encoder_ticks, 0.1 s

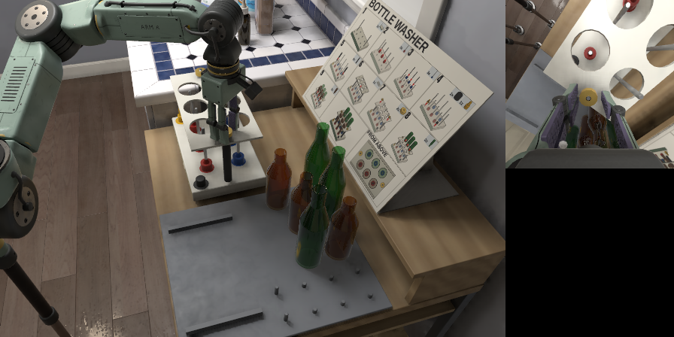R joints -74 114 78 101 -117 -96 -163, 669 140 998, 0 0 -100, 76 66 0, 39. Torso joints 615. Base. Camera 527 -566 1582, 20 68 -70, 96 -27 1
1210,3351,2932,3202,722,952,195,39,615,0,0,2048

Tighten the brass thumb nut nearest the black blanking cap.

1214,3335,2920,3202,735,938,279,21,615,0,0,2048
